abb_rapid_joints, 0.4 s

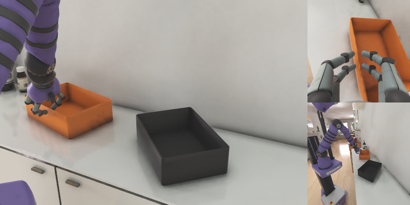R joints -34 34 41 123 17 -7 19, 202 533 925, -4 65 -76, 91 34 25, 15, tips 18 -17 145, 18 14 144, -18 15 144, -18 -15 144. Torso joints 524. Camera 257 -518 1362, 25 88 -40, 96 -28 -1
MoveAbsJ [-34.1,34.2,41.1,123.0,17.2,-7.3,19.0], vmax, fine, tool0;
g_MoveTo 15.1;
Set_thumb [18.3,-16.7,144.8];
Set_index [18.4,14.5,144.0];
Set_middle [-18.4,14.6,144.1];
Set_ring [-18.4,-15.1,144.0];
Set_torso [524.3];

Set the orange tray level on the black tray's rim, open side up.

MoveAbsJ [-38.7,40.2,38.2,121.4,17.0,-12.5,18.2], vmax, fine, tool0;
g_MoveTo 7.2;
Set_thumb [18.3,-17.1,146.4];
Set_index [18.4,17.1,147.1];
Set_middle [-18.4,17.7,146.3];
Set_ring [-18.4,-17.7,147.1];
